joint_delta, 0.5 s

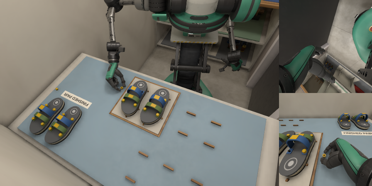R joints 116 113 -126 126 56 -26 71, 446 -377 865, 33 52 -79, 86 -51 3, 9, tips 17 30 124, 15 65 125, 6 43 71, -10 40 66, -21 39 59. L joints -50 -2 4 134 -19 -101 43, 11 275 653, -77 -19 -61, -25 -78 57, 96, tips 15 12 123, 21 -106 124, 4 -106 125, -13 -107 122, -28 -104 102. Torso joints 215. Base. Camera 968 -100 1596, -55 -19 -81, -18 98 -10

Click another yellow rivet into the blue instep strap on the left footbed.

R499494502494506501497507t495493501i500500500m500501504r500500501l500500501 L500500500500500500500500 B500500500
